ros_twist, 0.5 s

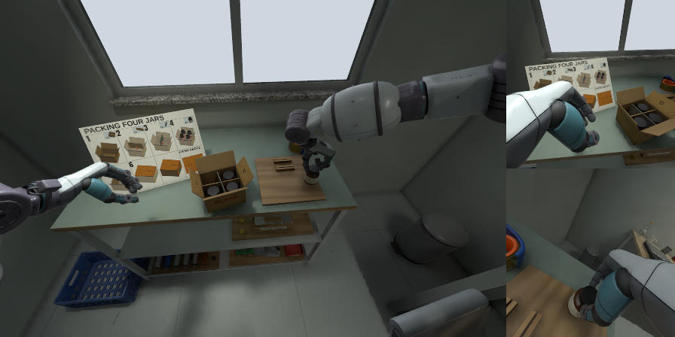R 622 -407 945, 0 0 -100, -16 -99 0, 23, tips 22 27 153, 23 87 154, 8 53 90. L 561 241 1066, 6 -51 -86, -100 -3 -6, 21, tips 22 -37 153, 29 -79 155, 6 -78 154. Base. Head -14 46. Camera 162 -20 1498, 68 -17 -72, -25 -97 0

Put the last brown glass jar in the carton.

right_twist: {linear: {x: 0.000, y: -0.001, z: 0.081}, angular: {x: 0.00, y: 0.00, z: 0.00}}
right_gripper: {position: 0.008}
right_thumb: {thumb_x: 0.000, thumb_y: 0.003, thumb_z: 0.001}
right_index: {index_x: 0.000, index_y: -0.003, index_z: 0.001}
right_middle: {middle_x: 0.001, middle_y: 0.001, middle_z: -0.012}
left_twist: {linear: {x: 0.000, y: 0.000, z: 0.000}, angular: {x: 0.00, y: 0.00, z: 0.00}}
left_gripper: {position: 0.020}
left_thumb: {thumb_x: 0.000, thumb_y: 0.000, thumb_z: 0.000}
left_index: {index_x: 0.000, index_y: 0.000, index_z: 0.000}
left_middle: {middle_x: 0.000, middle_y: 0.000, middle_z: 0.000}
cmd_vel: {linear: {x: 0.000, y: 0.000}, angular: {z: 0.000}}
head: {pan: 0.00, tilt: 0.00}
